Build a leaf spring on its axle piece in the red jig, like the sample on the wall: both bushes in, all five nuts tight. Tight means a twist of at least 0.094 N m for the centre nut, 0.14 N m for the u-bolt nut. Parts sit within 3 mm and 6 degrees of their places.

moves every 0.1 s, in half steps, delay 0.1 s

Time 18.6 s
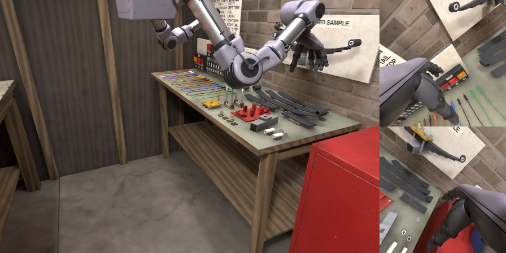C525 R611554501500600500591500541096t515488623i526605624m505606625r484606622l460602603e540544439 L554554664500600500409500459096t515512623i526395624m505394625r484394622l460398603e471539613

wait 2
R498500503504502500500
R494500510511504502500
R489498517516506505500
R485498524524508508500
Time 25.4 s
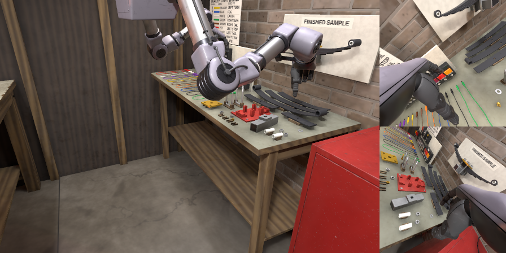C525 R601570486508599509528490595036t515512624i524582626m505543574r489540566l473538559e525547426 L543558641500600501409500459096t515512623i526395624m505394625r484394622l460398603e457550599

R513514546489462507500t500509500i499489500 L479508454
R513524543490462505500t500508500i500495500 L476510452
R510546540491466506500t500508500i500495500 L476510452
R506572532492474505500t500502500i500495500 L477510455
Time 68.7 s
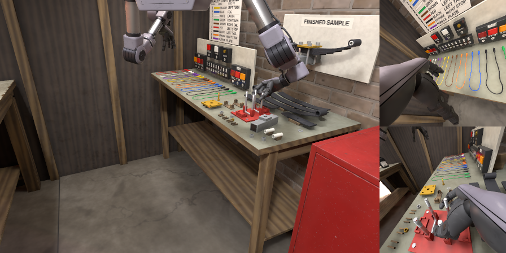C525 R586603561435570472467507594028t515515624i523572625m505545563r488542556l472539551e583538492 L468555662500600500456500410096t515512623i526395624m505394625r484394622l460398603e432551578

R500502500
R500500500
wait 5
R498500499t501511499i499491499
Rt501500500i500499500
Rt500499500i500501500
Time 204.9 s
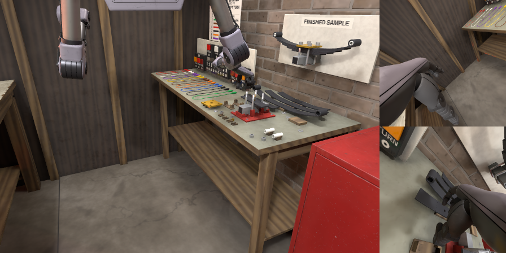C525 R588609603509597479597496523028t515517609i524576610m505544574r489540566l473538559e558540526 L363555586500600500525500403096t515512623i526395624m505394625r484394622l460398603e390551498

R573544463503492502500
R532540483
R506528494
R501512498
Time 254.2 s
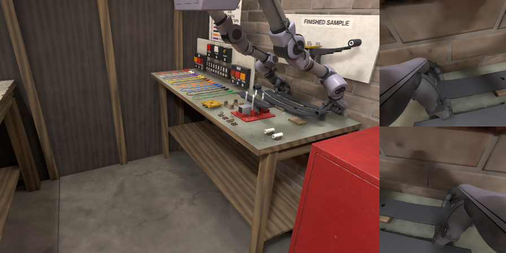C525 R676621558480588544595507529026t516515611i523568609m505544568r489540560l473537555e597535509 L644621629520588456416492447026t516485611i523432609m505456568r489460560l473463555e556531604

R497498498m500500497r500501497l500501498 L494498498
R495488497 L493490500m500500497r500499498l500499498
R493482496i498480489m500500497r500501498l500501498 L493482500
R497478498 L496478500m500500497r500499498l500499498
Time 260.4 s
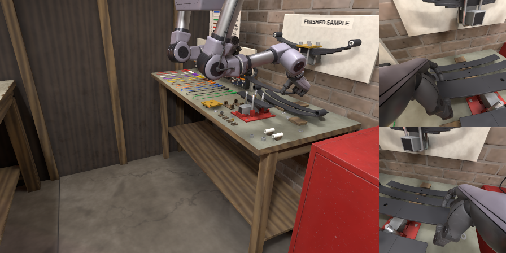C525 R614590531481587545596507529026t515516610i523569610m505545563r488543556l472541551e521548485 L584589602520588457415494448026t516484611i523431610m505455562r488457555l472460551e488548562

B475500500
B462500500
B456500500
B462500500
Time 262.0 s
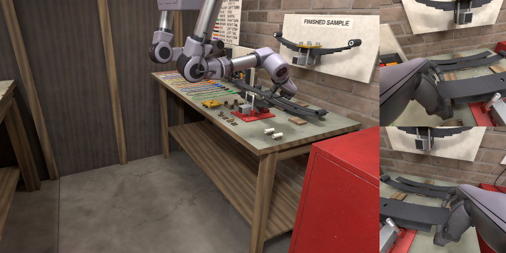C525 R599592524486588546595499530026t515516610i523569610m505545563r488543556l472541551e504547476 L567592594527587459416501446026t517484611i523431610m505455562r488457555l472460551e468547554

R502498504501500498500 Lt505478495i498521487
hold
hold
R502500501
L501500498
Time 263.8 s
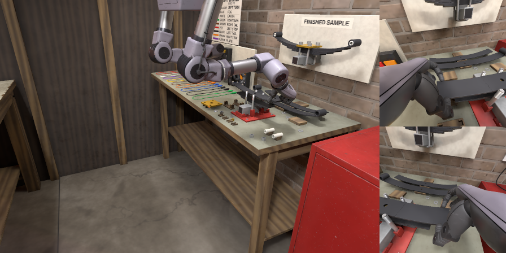C525 R599597524486587547595499530026t515516610i523569610m505545563r488543556l472541551e504548474 L567597594527587459415502447026t517484611i523431610m505455562r488457555l472460551e467547555

R501512503 L503512499
R501512503 L503514499
R501512503 L503514499
R502512501 L503512499
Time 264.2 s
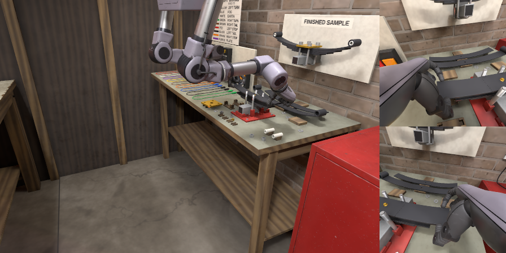C525 R599600524486587547595499530026t516516611i523569610m505545563r488543556l472541551e504548474 L567599594527587459415502447026t517484611i523431610m505455562r488457555l472460551e468547555

R502510501 L503510499
R502510501 L500512500
R502510501 L501514498
R502510501 L501514498
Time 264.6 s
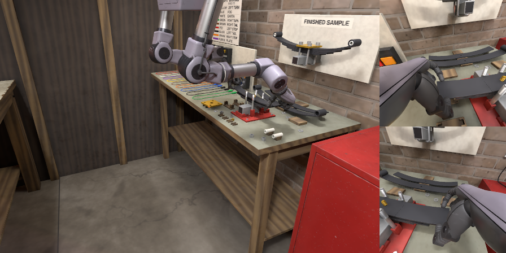C525 R599602524486587547595499530026t516516611i523569610m505545563r488543556l472541551e505548474 L567602594527587459415502447026t517484611i523431610m505455562r488457555l472460551e468548556

R502508501 L503512499
R502506501
R500502500
R500498500 L500498500
hold
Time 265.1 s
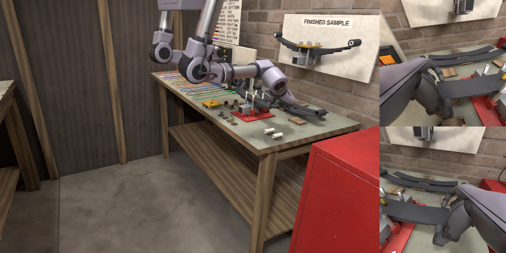C525 R599603524486587547595499530026t516516611i523569610m505545563r488543556l472541551e505548473 L568603594527587459415502447026t517485611i523431610m505455562r488457555l472460551e468548556

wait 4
R502500501t504516497i498484490 L501500498t504484497i499516491
Rt501505500i499495498 Lt501495500i499505498
Rt500500501i500501500 Lt500500501i500499500
Rt500499501 Lt500501501
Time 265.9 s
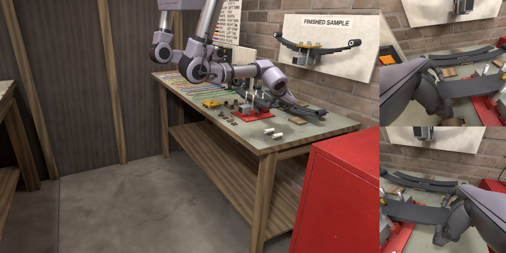C525 R599603524486587547595499530027t515515611i523569610m505545563r488543556l472541551e505548474 L568603594527587459415502447027t517485611i523431610m505455562r488457555l472460551e468548556

R499500502t500499502i500501500 Lt500501502i500499500
Rt500499502i500501500 Li500498500
Rt500497506i500504500 Lt500502505i500496500
Rt501495508i501508500m500499504r500499503l500499503 Lt500505508i501492500m500501504r500501503l500501503
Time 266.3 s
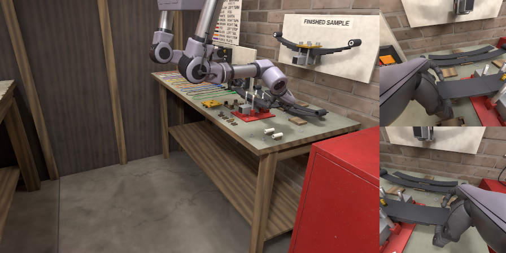C525 R599603524486587547595499530029t515513613i523570610m505545563r488543556l472541551e505548474 L568603594527587459416501446030t516487613i523430610m505455562r488457555l472460551e468548556

Ri501510504m500500506r500497506l500499504 Lt500505507i501490504m500501506r500501505l501502505
Rt500497502m500500506r500497507l500499504 Lt499503502i500493504r500500506l501502506
Rt499500498i500503503m500500506r500498506l500499504 Lt499500498m500500506r500501506l500502505
Rt499501496m500499505r500500504l500499504 Lt499499496m500500506r500501505l500501504
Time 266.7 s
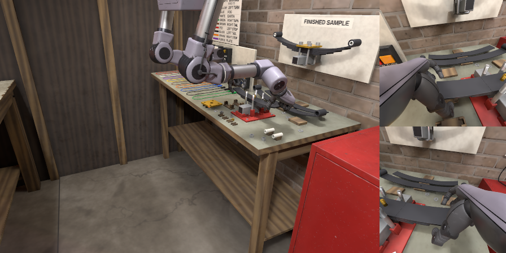C525 R599603524486587547595499530039t516509620i524581614m505544569r489540562l472539555e505548474 L568603594527587459416501446039t516492620i524419613m505456568r488458561l473462556e468548556

Rt500502496m500499504r500500503l500499503 Lt500498496m500500505r500502504
Rt500502496l500499502 Lt500498496m500500503
Rt500502496m500500501 Lt500498496
R500494500 L502494501t500498497
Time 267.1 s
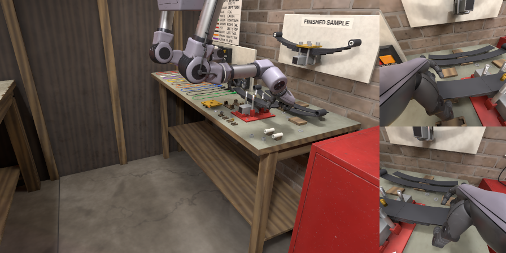C525 R599603524486587547595499530036t515511614i524580614m505543573r489540566l473538559e505548474 L568603594527587459416501446036t515489614i524419614m505456574r489460566l473463559e468548556

R500474500t500501498m500500501 L501474503
R510458504 L509456513502500504500
R546460513 L531460545506500513500t500499499
R588474522 L560476578508502521500
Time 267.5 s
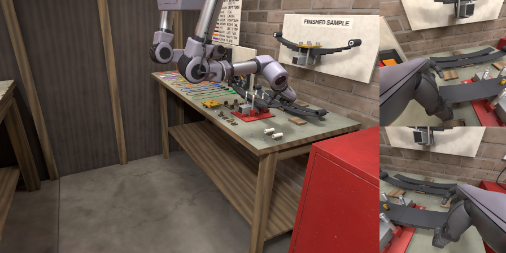C525 R602597525486587547596499530035t515512612i524580614m505543574r489540566l473538559e507549475 L570597598524589461416499446035t516488613i524419614m505456574r489460566l473463559e472549558

R617486531 L586490592508502521500
R627494535i500500499 L601498587507500519500
R630498534 L613498571
R629500532 L621494560
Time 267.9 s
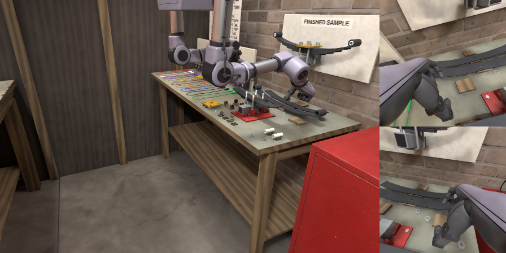C525 R627595532486587547595499530035t515512612i524580613m505543574r489540566l473538559e533552479 L590596615513593464416491447034t516487612i524419614m505456574r489460566l473463559e495552575

R626502532496500500500 L621494555
R625504534492502502500 L623496556
R625504538482502505500 L620500557
R615514535475502506500 L608516549
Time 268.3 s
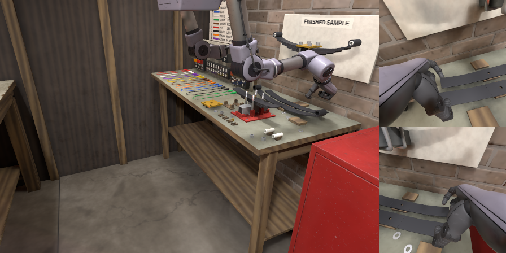C525 R654596538484589542595504529035t515512612i524580613m505543574r489540566l473538559e560547488 L615595627512593464416490447034t516487612i524419614m505456574r489460566l473463559e520545588

R573548527479502503500 L569554529
R529582514486502503500 L531588510
R500582504 L501588498
R496552502 L497558498
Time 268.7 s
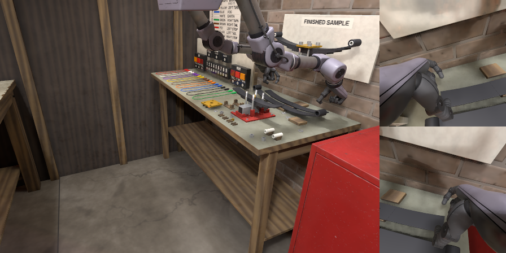C525 R663608541481592533595510528035t515512612i524580613m505543574r489540566l473538559e575538497 L624608631512593464416490447034t516487612i524419614m505456574r489460566l473463559e532537595

R499526502 L498530499
L499514497
R500504500 L499504497
hold
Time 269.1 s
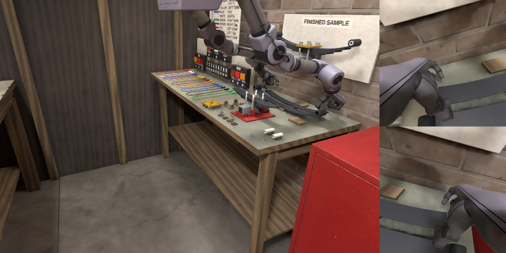C525 R663612542482593533596509528035t515512612i524580613m505543574r489540566l473538559e576537497 L624612631513593465416491447034t516487612i524419614m505456574r489460566l473463559e533537595

L498502499
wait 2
R500502500 L500502500
R500514500 L494512501
R499526497 L490522501
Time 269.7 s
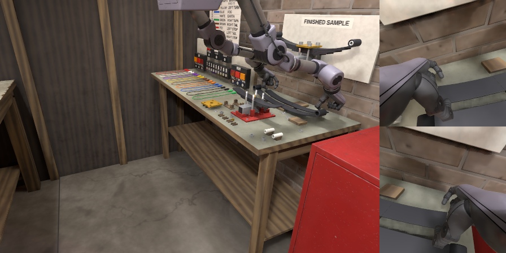C525 R663612542482593533596509528035t515512612i524580613m505543574r489540566l473538559e576537497 L624613630513593465416491447034t516487612i524419614m505456574r489460566l473463559e533537595

R498530499 L492526502
R502524501 L499522502
R505516503 L507514504
R507510504 L505510503
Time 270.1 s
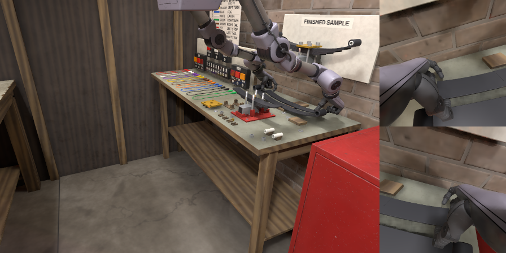C525 R663617542482593533596509528035t515512612i524580613m505543574r489540566l473538559e579535498 L623617631513593465416491447034t516487612i524419614m505456574r489460566l473463559e534536596

R507508504 L505508503t499500500
R508506505 L503510502
R505506503t500501499 Lt498500500
hold
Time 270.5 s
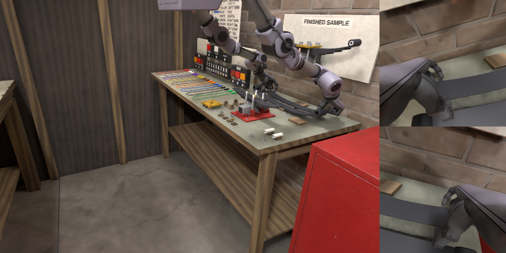C525 R665619543482593533596509528035t516512612i524580613m505543574r489540566l473538559e584530501 L624619631513593465416491447035t517488612i524419614m505456574r489460566l473463559e538532598

L498504499
Ri500498498 Li500502498
R497502501i499495497 Li500505496
Lt499499500
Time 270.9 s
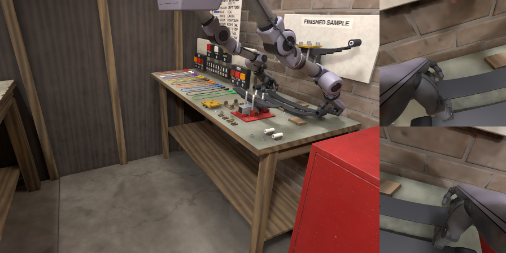C525 R665619543482593533596509528035t516512612i524580613m505543574r489540566l473538559e585530501 L625619632512593465416491446035t516488612i524420613m505456574r489460566l473463559e539532598

Ri500496498 Li500504498
Ri500496499 Li500504500
Ri499495500 Li500505500
Ri499495500 Li500505500
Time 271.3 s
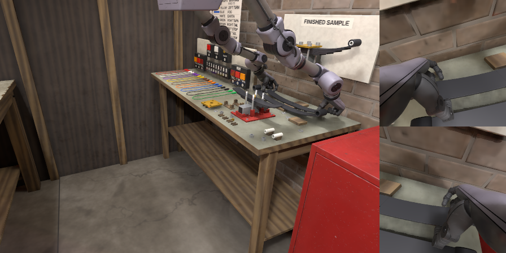C525 R665619543482593533596509528032t516512612i523573609m505543574r489540566l473538559e584530501 L625619632512593465416491446032t516488612i523426610m505456574r489460566l473463559e539532598

Ri499495500 Li500505500
Ri499495500 Li500505500
Ri499495500 Li500505500
Rt500510498i500494497m500500499r500500499 Lt499494499i500504498
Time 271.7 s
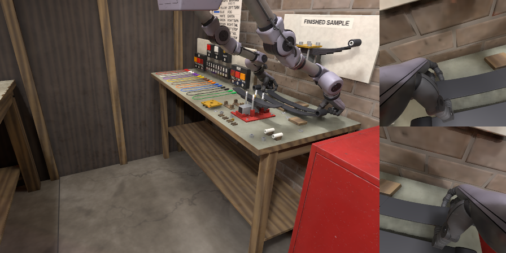C525 R665619543482593533596509528029t516512612i523568610m505543574r489540566l473538559e584530501 L625619632512593465416491446029t516489612i523432610m505456574r489460566l473463559e539532598

Rt501519496i499487493m500500497r500500497l500500498 Lt500484497i499510495m500500498r500499498l500500498
Rt502526493i499482489 Lt501476494i499517490m500500497r500500497
Ri499482491m500500497r500500497l500500497 Lt501474494i499518490m500500497l500500497
Rt502525493m500500497r500500497 Lt501475493i498519490m500500497r500500497
Rt502524493m500500497l500500498 Lm500500497r500500497l500500498
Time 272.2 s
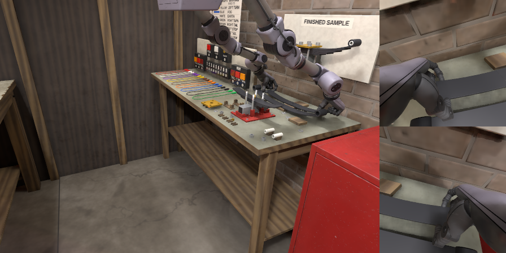C525 R665619543481593532596510528026t516514611i523567609m505543570r489540563l473538557e585530501 L625619631512593465416491446027t516486611i523433609m505456571r489460563l473463557e539532598

Rm500500497r500500497l500500498 Lm500500497l500500498
L497502501501502498500m500500497r500500497l500500498
Rm500500497r500501497l500501498
Lm500500497r500499497l500499498
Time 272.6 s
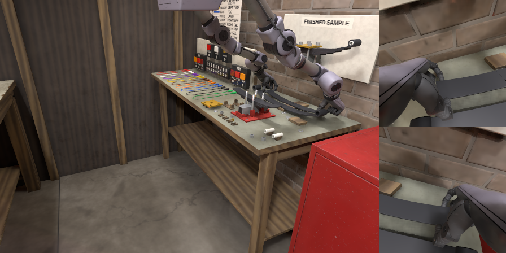C525 R665619543481593532596510528026t515515611i523568609m505543567r489540559l473538554e585530501 L625619631512593465416491446026t516486611i523432610m505456567r489460559l473463554e539532598

R500498500i499481490m500500497r500501498l500501498 L497500501
R498482499 L498482499m500500497l500499498
R498458499m500501498r500501499l500501498 L498460499m500499498r500499499l500499498
R497430498 L498432499
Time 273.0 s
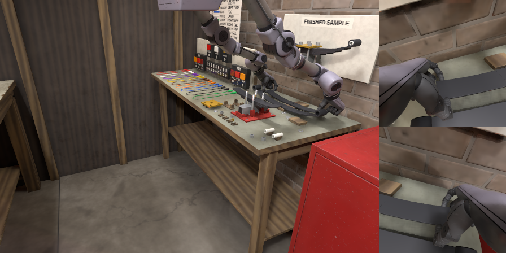C525 R665618543481593532596510528026t515515611i523568609m505543564r488541557l473539552e583532500 L624618631512593465416491446026t515485611i523432610m505456565r488459557l473462553e537533597

R494410494 L497416498
R474414486m500501499r500501499l500501499 L474414488i499520489r500499499l500499499
R451430476 L447426479
R430452468 L423448468
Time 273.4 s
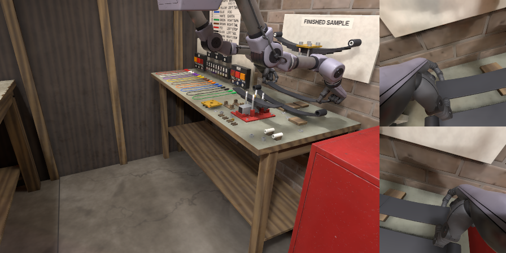C525 R660601541482593532596509527026t515515611i523568609m505545563r488542556l472540551e567543494 L621601629513593465416492446026t515485611i523432610m505455563r488458556l472460551e523543590

R424466464 L416464464
R416472461 L413470462
R409474461 L411474461
R410474462 L410474462
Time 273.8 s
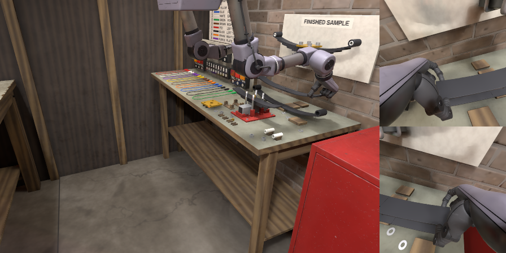C525 R643595533482593532596509527027t515515611i523568609m505545562r488543556l472540550e548550488 L603594622513593466416492446026t515485611i523432610m505455563r488457556l472460550e506550581

R413474462 L407474460
R411476461 L408476459t504477493m500500499
R414478460 L412480459
R420484462 L420486462
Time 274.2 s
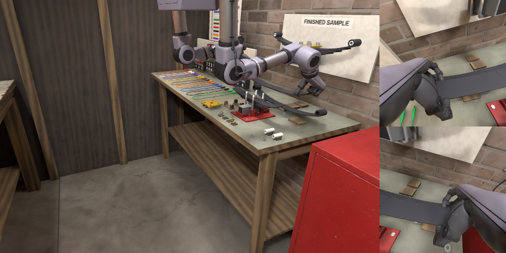C525 R625590525482593533596509527027t514515611i523568609m505545562r488543556l472540550e530552481 L584589614514593466416492446026t515485611i523432610m505455563r488457556l472460550e488552571

R426490463 L425492465
R425494465 L430498468
R430500465 L435502471
R451508476 L453508480
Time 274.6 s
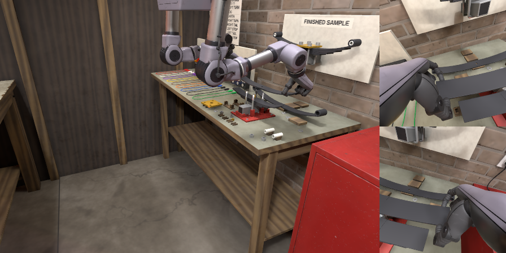C525 R609588518482593533596509527027t515515611i523568609m505545562r488543556l472540550e514550475 L569588606513593465416492446026t515485611i523432610m505455562r488457556l472460550e474550564

R475514487 L472512487
R493510496 L490510496
R497504498 L497504498
R498500499 L497500501
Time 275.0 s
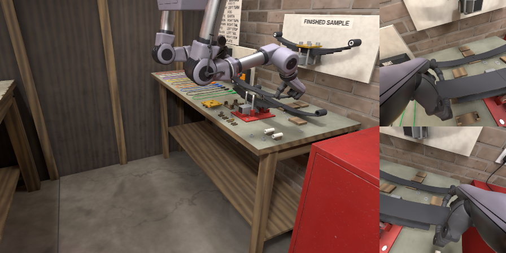C525 R603591515482593533596509528027t515515611i523568609m505545562r488543556l472540550e510549473 L563590604513593465416492447026t515485611i523432610m505455562r488457556l472460550e470549562

L497498501
hold
hold
Rt504523493 L502498501
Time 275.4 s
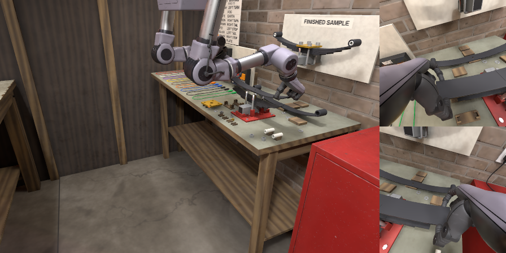C525 R603591515482593533596509528027t515515611i523568609m505545562r488543556l472540550e510549473 L563590604513593465416492447026t515485611i523432610m505455562r488457556l472460550e469549562

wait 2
Lt505477493i499521488
R500498500
R501502498501500498500 L500502500500502500500
R499506497 L501506498501502498500
R498508496 L499508497
R499508497 L501508498
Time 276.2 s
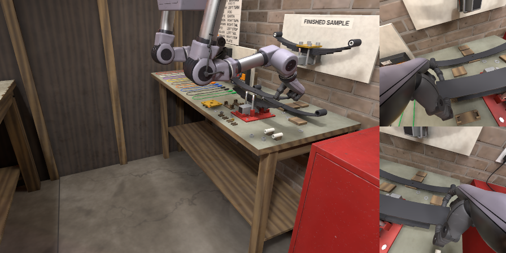C525 R603592515482593533596508528027t515515611i523568609m505545562r488543556l472540550e509549472 L563592604513593465415493447027t516485611i523432610m505455562r488457556l472460550e469549562

R502510501501500498500 L500508500
R502510501 L502508501
R500510500 L499510502
R500508500 L500510500
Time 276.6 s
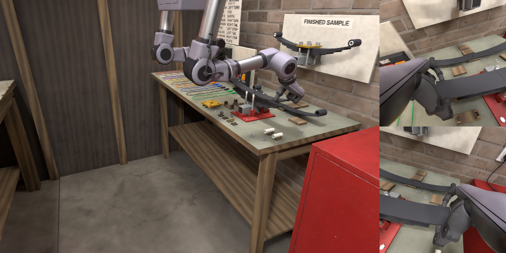C525 R603595515483593533596508528027t515515611i523568609m505545562r488543556l472540550e509549472 L563594603513593465415493447027t516485611i523432610m505455562r488457556l472460550e469549562

R500506500 L502508501
R502508501 L502508501
R500510500 L501508503
R503508499 L502510501
